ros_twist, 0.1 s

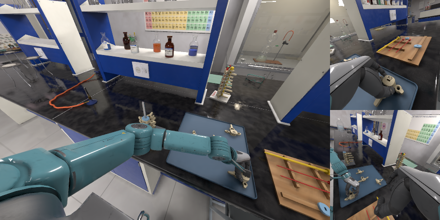R 501 -404 323, -27 39 -88, 82 58 0, 28, tips 16 17 106, 16 76 107, 6 44 74. L 429 -199 20, -24 -43 -87, -87 50 0, 19, tips 15 -23 124, 15 -70 126, 6 -43 73. Base. Head 23 40. Camera 128 34 528, 71 30 -64, 40 -92 0

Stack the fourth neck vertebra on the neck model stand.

right_twist: {linear: {x: 0.000, y: 0.000, z: 0.000}, angular: {x: 0.00, y: 0.00, z: 0.00}}
right_gripper: {position: 0.028}
right_thumb: {thumb_x: 0.000, thumb_y: 0.000, thumb_z: 0.000}
right_index: {index_x: 0.000, index_y: 0.000, index_z: 0.000}
right_middle: {middle_x: 0.000, middle_y: 0.000, middle_z: 0.000}
left_twist: {linear: {x: -0.001, y: 0.000, z: 0.102}, angular: {x: 0.00, y: 0.00, z: 0.00}}
left_gripper: {position: 0.004}
left_thumb: {thumb_x: 0.000, thumb_y: -0.017, thumb_z: -0.002}
left_index: {index_x: 0.000, index_y: 0.015, index_z: -0.002}
left_middle: {middle_x: 0.000, middle_y: 0.000, middle_z: -0.012}
cmd_vel: {linear: {x: 0.000, y: 0.000}, angular: {z: 0.00}}
head: {pan: 0.00, tilt: 0.00}
